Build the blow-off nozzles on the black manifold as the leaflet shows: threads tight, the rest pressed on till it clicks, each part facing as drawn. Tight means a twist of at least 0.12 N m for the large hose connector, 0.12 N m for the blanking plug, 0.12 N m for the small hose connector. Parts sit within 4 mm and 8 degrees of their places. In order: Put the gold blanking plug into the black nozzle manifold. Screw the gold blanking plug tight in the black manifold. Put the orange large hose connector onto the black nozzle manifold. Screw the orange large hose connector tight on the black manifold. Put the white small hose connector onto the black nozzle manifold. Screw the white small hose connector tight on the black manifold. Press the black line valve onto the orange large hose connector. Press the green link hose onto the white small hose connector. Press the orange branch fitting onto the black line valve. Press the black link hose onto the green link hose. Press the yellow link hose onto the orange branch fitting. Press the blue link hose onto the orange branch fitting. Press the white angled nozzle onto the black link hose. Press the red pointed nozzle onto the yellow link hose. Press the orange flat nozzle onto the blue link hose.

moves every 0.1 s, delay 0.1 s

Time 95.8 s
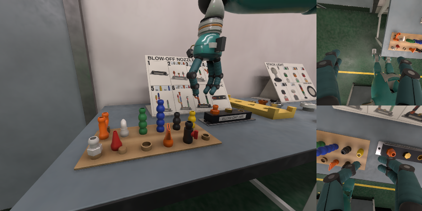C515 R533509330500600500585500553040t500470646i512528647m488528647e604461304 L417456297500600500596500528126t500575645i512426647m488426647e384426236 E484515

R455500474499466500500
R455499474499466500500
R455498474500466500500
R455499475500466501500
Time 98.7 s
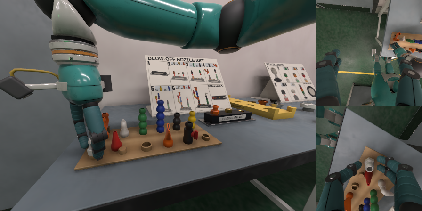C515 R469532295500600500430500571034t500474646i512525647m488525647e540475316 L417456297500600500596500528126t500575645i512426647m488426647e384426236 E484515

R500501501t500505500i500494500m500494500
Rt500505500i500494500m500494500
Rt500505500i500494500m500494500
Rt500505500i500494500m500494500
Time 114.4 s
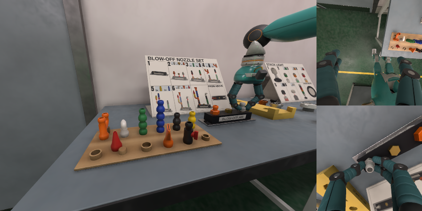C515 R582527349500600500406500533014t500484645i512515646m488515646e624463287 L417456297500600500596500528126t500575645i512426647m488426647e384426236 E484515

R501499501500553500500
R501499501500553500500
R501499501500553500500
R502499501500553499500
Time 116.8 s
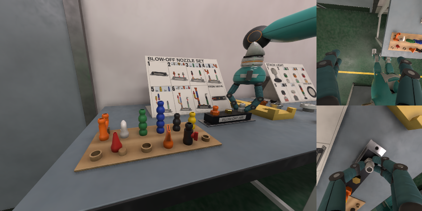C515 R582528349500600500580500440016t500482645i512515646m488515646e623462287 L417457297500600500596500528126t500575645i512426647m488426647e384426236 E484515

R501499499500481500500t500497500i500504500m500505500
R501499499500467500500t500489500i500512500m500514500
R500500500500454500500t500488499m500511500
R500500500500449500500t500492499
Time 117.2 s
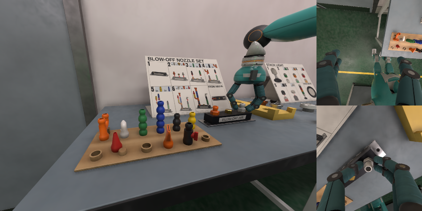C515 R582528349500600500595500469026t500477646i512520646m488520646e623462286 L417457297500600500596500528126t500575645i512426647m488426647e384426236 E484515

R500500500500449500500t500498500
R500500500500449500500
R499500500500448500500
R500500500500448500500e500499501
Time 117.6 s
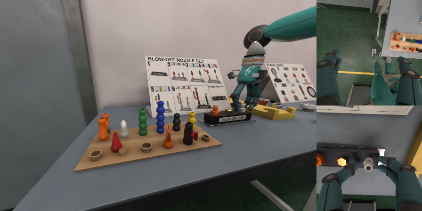C515 R582528349500600500590500544042t500469645i512528646m488529646e624463286 L417457297500600500596500528126t500575645i512426647m488426647e384426236 E484515

R500500500500448500500
R500500500500448500500
R500499500500448500500
R500500500500449500500
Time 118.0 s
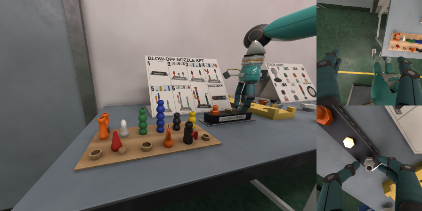C515 R582527349500600500531500595042t500470645i512528646m488529646e624462286 L417456297500600500596500528126t500575645i512426647m488426647e384426236 E484515

R500500501500449500500
R500500501500448500500e500498501
R500500500500448500500
R500500499500448500500
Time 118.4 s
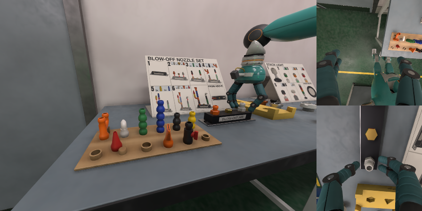C515 R582527349500600500455500589042t500470645i512528646m488529646e623462287 L417456297500600500596500528126t500575645i512426647m488426647e384426236 E484515

R500500499500448500500
R500500500500448500500
R500500500500448500500
R500500500500449500500
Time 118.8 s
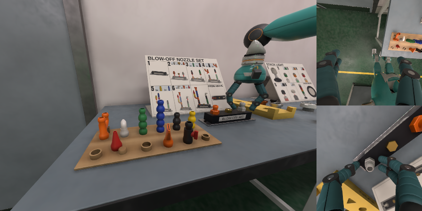C515 R582527349500600500405500531042t500470645i512528646m488529646e624463287 L417456297500600500596500528126t500575645i512426647m488426647e384426236 E484515

R500501500500449500500
R500501500500448500500e499497502
R500500500500448500500
R500499501501448500500
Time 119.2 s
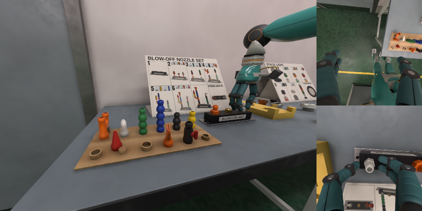C515 R582527349500600499411499454042t500470645i512528646m488529646e623463287 L417456297500600500596500528126t500575645i512426647m488426647e384426236 E484515

R500500500501448500500
R500500500500448500500
R500500500500452500500
R500500500500470500500
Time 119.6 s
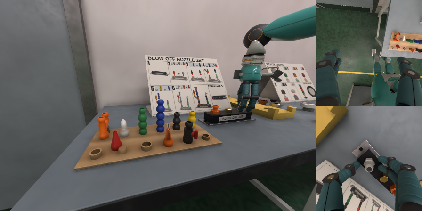C515 R582527349500600500470500405042t500470645i512528646m488529646e624463287 L417456297500600500596500528126t500575645i512426647m488426647e384426236 E484515

hold
hold
hold
Rt500505500i500496500m500496500
R499500500
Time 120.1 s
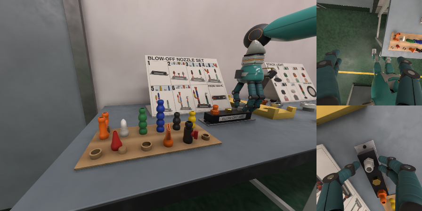C515 R582527349500600500496500400042t500470645i512528646m488529646e624463287 L417456297500600500596500528126t500575645i512426647m488426647e384426236 E484515

Rt500505500m500496500
Rt500505500i500496500m500496500
Rt500505500i500496500m500496500
Rt500505500m500496500
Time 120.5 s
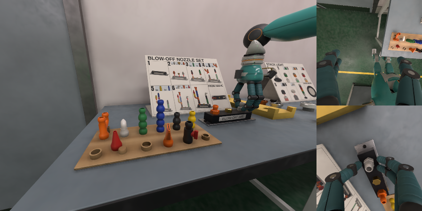C515 R582527349500600500496500400032t500475645i512525646m488525646e624463287 L417456297500600500596500528126t500575645i512426647m488426647e384426236 E484515

Rt500505500i500496500m500496500
Rt500505500i500496500m500496500
Rt500500501m500496500
Rt500499500i500496501m500496501
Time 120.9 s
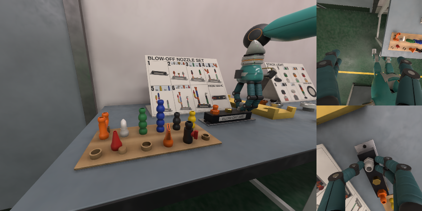C515 R582527349500600500496500400023t500480646i512520646m488520646e624463287 L417456297500600500596500528126t500575645i512426647m488426647e384426236 E484515

Ri500496500m500496500
Ri500496500m500495500
R500500500i500495500m500494500
Ri500495500m500498500
R500500501500512500500t500509497i500494498m500494498
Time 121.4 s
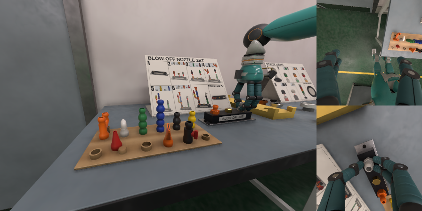C515 R582527349500600500496500400019t500479646i512515647m488515647e624463287 L417456297500600500596500528126t500575645i512426647m488426647e384426236 E484515

R500500501500534500500t500518493i500489495m500489495
R500500501500549500500t500522491i500486493m500485493
R500500501500553500500t500517493i500487494m500487494
R500500500500554500500t500518492i500485494m500486494e500496500
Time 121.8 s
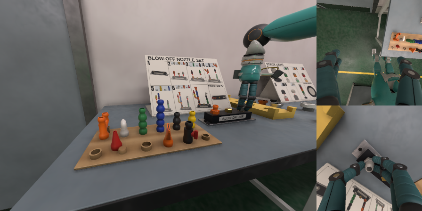C515 R582527349500600500445500417015t500482645i512515646m488513646e624463287 L417456297500600500596500528126t500575645i512426647m488426647e384426236 E484515

R500500500500555500500t500520491i500483493m500484493
R500500500500555500500t500523489i500481491m500482492
R500500500500554500500
R500500500500554500500
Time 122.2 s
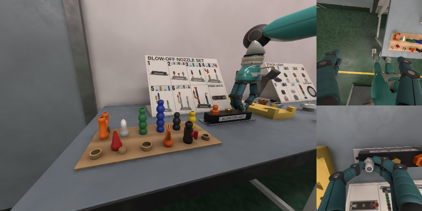C515 R582527349500600500401500484014t500483645i512514646m488513646e623463287 L417456297500600500596500528126t500575645i512426647m488426647e384426236 E484515

R500500500500554500500t500522489
R500500500500554500500
R500500500500555500500
R500500500500554500500e500496500
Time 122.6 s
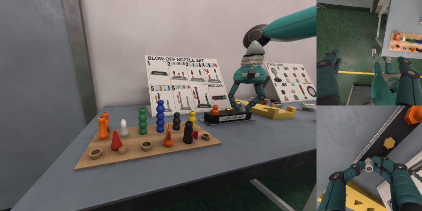C515 R582527349500600500421500562014t500483645i512514646m488513646e623463287 L417456297500600500596500528126t500575645i512426647m488426647e384426236 E484515

R500500500500554500500
R500500500500555500500
R501500500500554500500
R501500500500554500500
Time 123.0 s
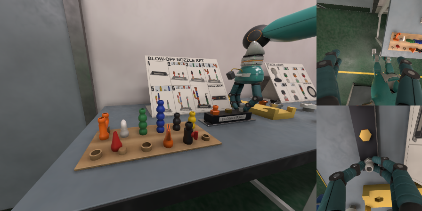C515 R582527349500600500492500600014t500483645i512514646m488513646e623462287 L417457297500600500596500528126t500575645i512426647m488426647e384426236 E484515

R501500500500555500500
R501500500500555500500
R501500500500554500500
R501500500500554500500e500496500
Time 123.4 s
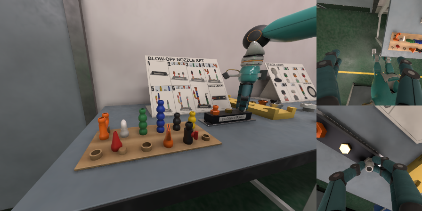C515 R582527349500600500568500573014t500483645i512514646m488513646e623463287 L417457297500600500596500528126t500575645i512426647m488426647e384426236 E484515

R501500500500554500500
R501500500500555500500
R501500500500555500500
R500500500500554500500
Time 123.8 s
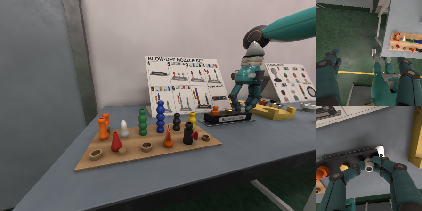C515 R582528349500600500600500499014t500483645i512514646m488513646e623462287 L417457297500600500596500528126t500575645i512426647m488426647e384426236 E484515

R500500500500554500500
R500500500500542500500
R500500500500520499500
hold
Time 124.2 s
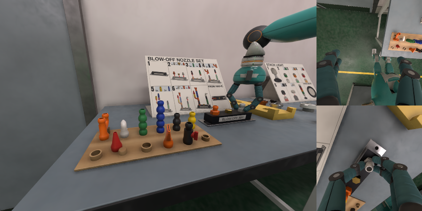C515 R582528349500600500577500437014t500483645i512514646m488513646e623463287 L417457297500600500596500528126t500575645i512426647m488426647e384426236 E484515

R500500500500500500500
hold
R500500500500499500500t500511495i500490496m500491496
R500500500500497500500t500499500i500499500m500499500
R500500500500495500500t500499500i500501500m500502500
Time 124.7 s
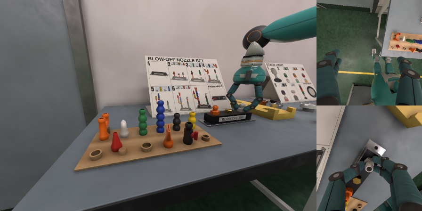C515 R582528349500600500577500437015t500482645i512514646m488513646e623463287 L417457297500600500596500528126t500575645i512426647m488426647e384426236 E484515

R500500500500494500500t500498500i500503500m500503500
R500500500500491500500t500497500i500504500m500504500
R500500500500485500500t500492500i500509500m500512500
R500500500500474500500t500488500i500513500m500517500e500497500
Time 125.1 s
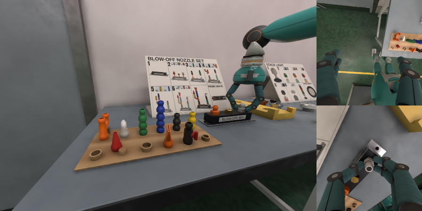C515 R582528349500600500585500447021t500479645i512518646m488516646e623463287 L417457297500600500596500528126t500575645i512426647m488426647e384426236 E484515

R500500500500459500500t500493500i500510500m500514500
R500500500500450500500m500507500
R500500500500447500500m500501500
R501500500500447500500
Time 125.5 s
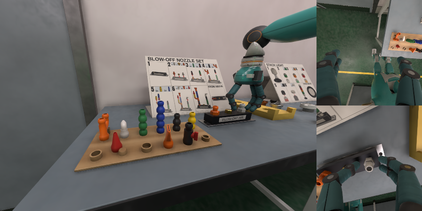C515 R582528349500600500600500507042t500470645i512529646m488530646e623462287 L417457297500600500596500528126t500575645i512426647m488426647e384426236 E484515

R501500499500447500500
R500500500500447500500m500499500
R500500500500446500500
R499500500499446500500e500497501
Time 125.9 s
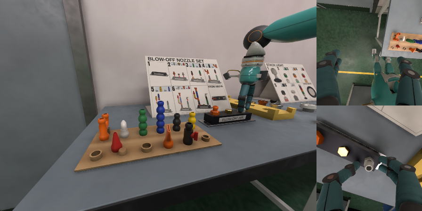C515 R582528349500600500563500577042t500470645i512529646m488530646e624463287 L417457297500600500596500528126t500575645i512426647m488426647e384426236 E484515

R499500500500447500500
R500499500500447500500
R501499500500447500500
R501501500500447500500
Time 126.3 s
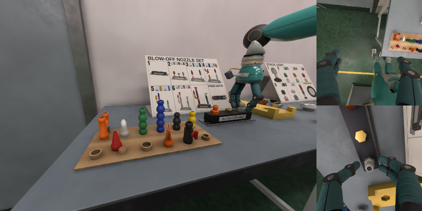C515 R582527349500600500487500599042t500470645i512529646m488529646e623462287 L417456297500600500596500528126t500575645i512426647m488426647e384426236 E484515

R500501500500446500500
R500500500500446500500
R500500500500447500500
R500500500500447500500
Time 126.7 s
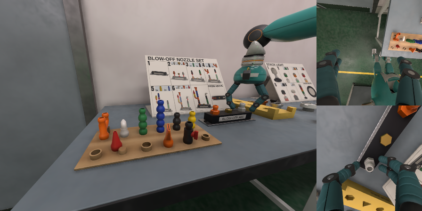C515 R582527349500600500419500559042t500470645i512529646m488529646e624463287 L417456297500600500596500528126t500575645i512426647m488426647e384426236 E484515

R500500500500447500500e499498502
R500500500500447500500
R499499501500447500500
R500500500500458500500
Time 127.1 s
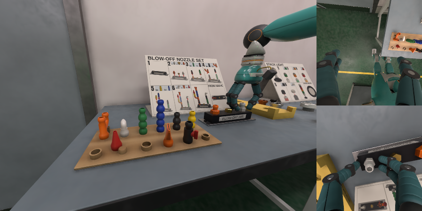C515 R582527349500600500402500482042t500470645i512529646m488529646e623462287 L417456297500600500596500528126t500575645i512426647m488426647e384426236 E484515

R500501500500480500500
R500500500
hold
hold
Rt500504500i500495500m500496500
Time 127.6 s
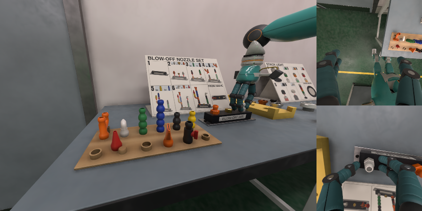C515 R582527349500600500410500456042t500470645i512529646m488529646e623463287 L417456297500600500596500528126t500575645i512426647m488426647e384426236 E484515

hold
Rm500496500
Rt500504500i500495500m500496500
Rt500504500i500495500m500496500
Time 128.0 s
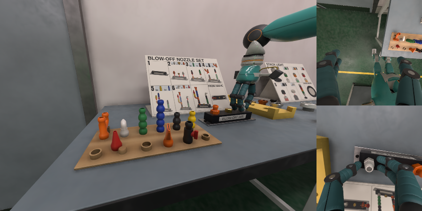C515 R582527349500600500410500456034t500474645i512525646m488525646e623463287 L417456297500600500596500528126t500575645i512426647m488426647e384426236 E484515

Rm500496500
Rt500504500i500495500m500496500
Ri500496500m500496500
Rt500504500i500496500m500496500
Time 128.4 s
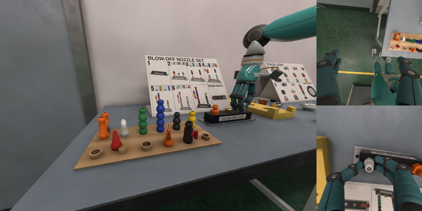C515 R582527349500600500410500456025t500478645i512519646m488521646e623463287 L417456297500600500596500528126t500575645i512426647m488426647e384426236 E484515

Ri500495500m500496500
Rt500504500m500496500
Rt500499500i500500501m500496500
R500500500500511500500i500501500m500496500
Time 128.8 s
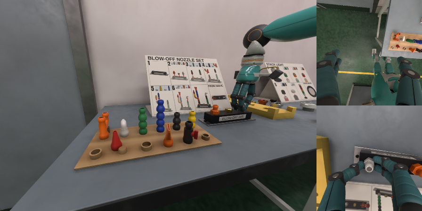C515 R582527349500600500410500456019t500481645i512516647m488517646e623463287 L417456297500600500596500528126t500575645i512426647m488426647e384426236 E484515

R500500500500532500500t500505498i500495498m500497499
R500500500500546500500t500515494i500488495m500491496
R500501499500550500500t500523490i500482493m500486494
R499500499500551500500t500520492i500484494m500488495
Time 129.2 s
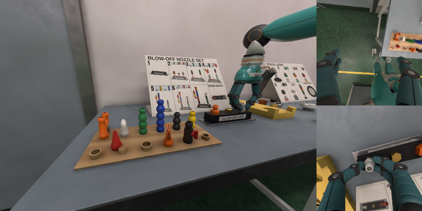C515 R582527349500600500400500505016t500482644i512515646m488514646e623463287 L417456297500600500596500528126t500575645i512426647m488426647e384426236 E484515

R499500500500551500500t500521491i500482493m500487495e500497500
R499500500500551500500t500523489i500480491m500485493
R499500500500551500500i500480492
R499500500500551500500
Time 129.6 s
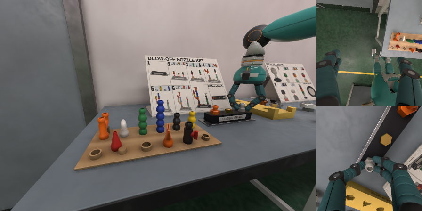C515 R582528349500600500432500574014t500483644i512515646m488514645e623463287 L417456297500600500596500528126t500575645i512426647m488426647e384426236 E484515

R500500500500551500500m500485494
R500500500500551500500
R500500500500551500500
R500500501500551500500t500520491i500482493m500487495e500496500
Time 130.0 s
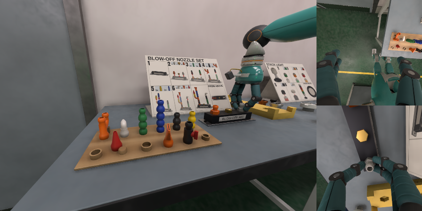C515 R582528349500600500503500600014t500483644i512515646m488514645e623463287 L417456297500600500596500528126t500575645i512426647m488426647e384426236 E484515

R500500501500551500500t500523489i500480491m500485493
R500500500501551500500m500485494
R500500500500551500500
R501500500500547500500
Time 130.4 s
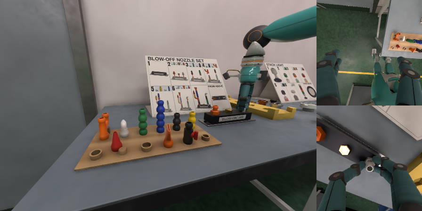C515 R582528349500600500572500569014t500483644i512515646m488513645e623462287 L417457297500600500596500528126t500575645i512426647m488426647e384426236 E484515

R501500500500539500500t500517493i500484494m500490496
R501500500500532499500t500515494i500486495m500491497
R501500500500527499500t500518492i500484493m500489495
R501500500500522500500t500521490i500482492m500487494
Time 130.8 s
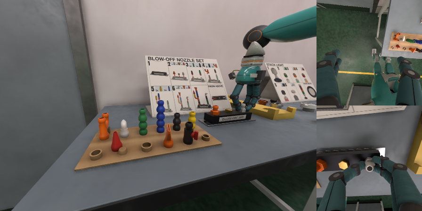C515 R582528349500600500598500519015t500483645i512515646m488514646e623462287 L417457297500600500596500528126t500575645i512426647m488426647e384426236 E484515

R501500500500517500500t500523489i500480492m500485494
R501500500500511500500
R501500500500505500500m500486494
Ri500481491
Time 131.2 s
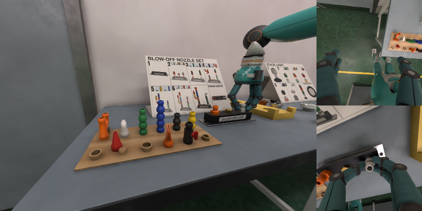C515 R582528349500600500600500498014t500483645i512514647m488513646e623462287 L417457297500600500596500528126t500575645i512426647m488426647e384426236 E484515

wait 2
Rt500512495i500490496m500493497
R501501500t500501500i500500501m500499500
Rt500499500i500501500m500502500
Rt500498500i500503500m500503500
Rt500497500i500504500m500504500
R500499501t500492500i500511500m500509501
R499488500t500490500m500510501
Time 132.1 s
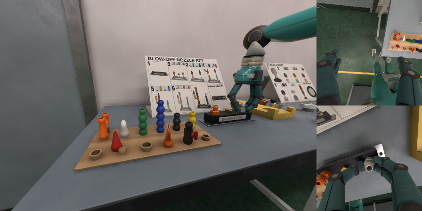C515 R582528349500600500600500497020t500479645i512517647m488516646e623462287 L417457297500600500596500528126t500575645i512426647m488426647e384426236 E484515

R496475498500499500500
R485471491500492500500t500498500
R473475482500484500500
R463485476500479500500m500501500e495495504
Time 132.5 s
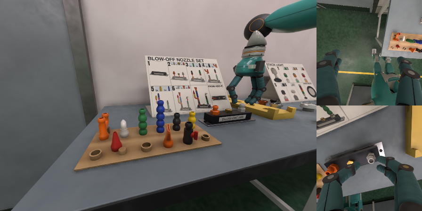C515 R579519347500600500600500502039t500470645i512527647m488525647e623460286 L417457297500600500596500528126t500575645i512426647m488426647e384426236 E484515

R457495473499476500500
R455500472499474500500
R455501472500474500500
R455502472500474500500
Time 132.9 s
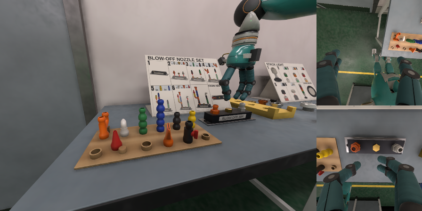C515 R561515335500600500593500537038t500472645i512527647m488526647e621460290 L417456297500600500596500528126t500575645i512426647m488426647e384426236 E484515

R455502471499475500500
R455501472499475501500
R456502473499475501500e474510523
R458502473500475500500
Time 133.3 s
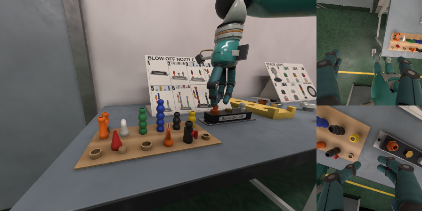C515 R542516323500600500572500570038t500472645i512527647m488526647e612465299 L417456297500600500596500528126t500575645i512426647m488426647e384426236 E484515

R461502473500476500500
R466503476499479500500
R472504481499482500500
R482508488500488500500
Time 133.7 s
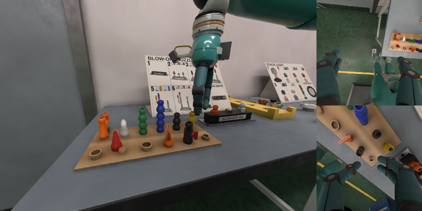C515 R524517311500600500542500591038t500472645i512527647m488526647e598470309 L417456297500600500596500528126t500575645i512426647m488426647e384426236 E484515

R491512495500493501500
R497509498
hold
hold
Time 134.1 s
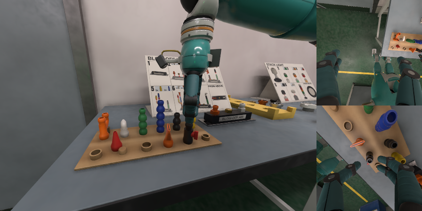C515 R519521308500600500530500595038t500472645i512527647m488526647e593473311 L417456297500600500596500528126t500575645i512426647m488426647e384426236 E484515

hold
R500508501500497500500i500498499m500499499
R500515501500495500500t500506499i500494499m500495499
R499516500t500503500i500496500m500497500
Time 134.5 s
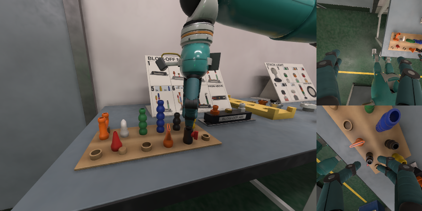C515 R519523308500600500527500596037t500472645i512526647m488525646e593474311 L417456297500600500596500528126t500575645i512426647m488426647e384426236 E484515

R499512500500499500500t500505499i500496499m500496499
R500506500t500512497i500491498m500490498
Rt500502500i500498500m500499500
Rt500506499i500495499m500496499
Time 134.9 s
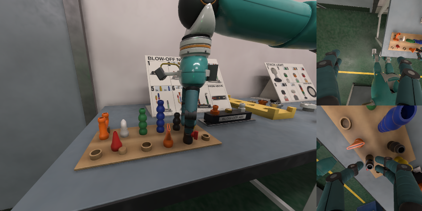C515 R519527308500600500526500597021t500481643i512519645m488519645e593477311 L417456297500600500596500528126t500575645i512426647m488426647e384426236 E484515

Rt500494502i500505501m500505501
Rt500500502i500498501m500498501
R500500499t500501501i500498501
Rt500503501
Rt500505500i500495500m500496500
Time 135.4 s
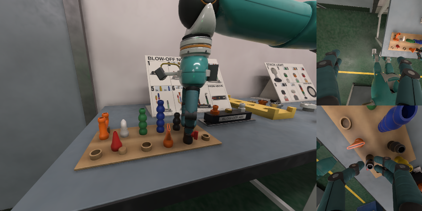C515 R519527308500600500526500597020t500481645i512518646m488518646e593477311 L417456297500600500596500528126t500575645i512426647m488426647e384426236 E484515

Rt500504500i500495500m500496500
Rt500505500m500496500
Rt500505500i500495500m500496500
Rt500505500i500495500m500496500
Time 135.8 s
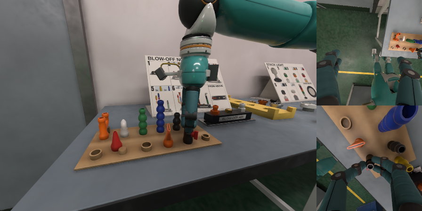C515 R519527308500600500526500597011t500485645i512513646m488514646e593477311 L417456297500600500596500528126t500575645i512426647m488426647e384426236 E484515

Rt500499500i500495500m500501500
R501500500t500505498i500497499m500497499
R501498500t500515493i500490495m500490496
R501489501t500523488i500485492m500483493
R504480504500503500500t500518491i500486493m500486494
